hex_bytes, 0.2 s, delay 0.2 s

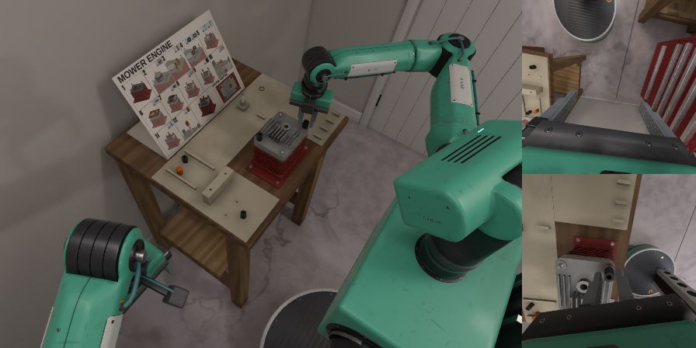R 170 812 733, 0 100 0, 95 0 -31, 24. L -173 642 170, 0 100 0, -58 0 -82, 110. Base. Camera 971, 4 83 55, 100 -4 0

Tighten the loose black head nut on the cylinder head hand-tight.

8078017FB7ED80E26CC82800800800800800800000800800800
